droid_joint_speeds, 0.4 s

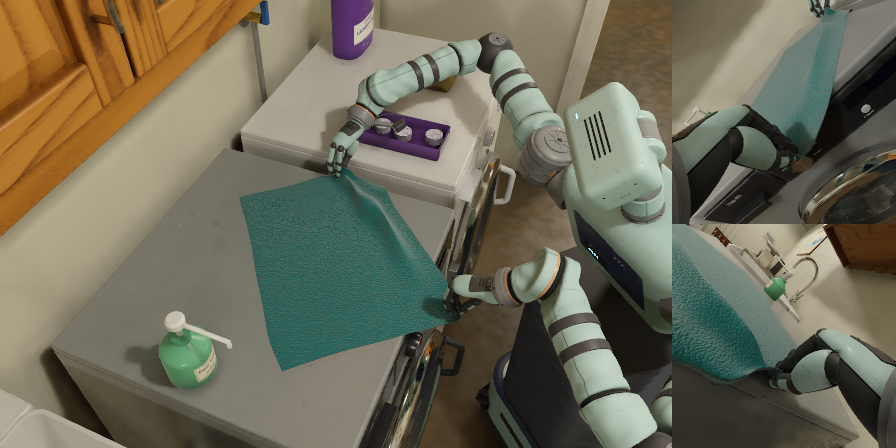R joints 117 127 -98 109 149 -37 -34, 548 -442 19, 34 17 -92, 83 42 38, 0, tips 13 34 105, 18 42 105, 5 43 106. L joints 111 56 -59 132 89 -88 89, 488 -14 21, 13 -12 -98, -73 66 -18, 0, tips 11 -35 104, 17 -42 105, 5 -42 106. Torso joints 54. Camera 893 501 892, -23 -65 -72, -93 36 -3

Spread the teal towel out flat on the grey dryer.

[-0.01, -0.02, 0.00, -0.01, -0.01, 0.01, 0.01, 1.00, 0.000, 0.000, 0.000, 0.000, 0.000, 0.000, 0.000, 0.000, 0.000, -0.02, 0.00, -0.02, 0.01, -0.02, 0.00, 0.01, 1.00, 0.000, 0.000, 0.000, 0.000, 0.000, 0.000, 0.000, 0.000, 0.000, 0.000]
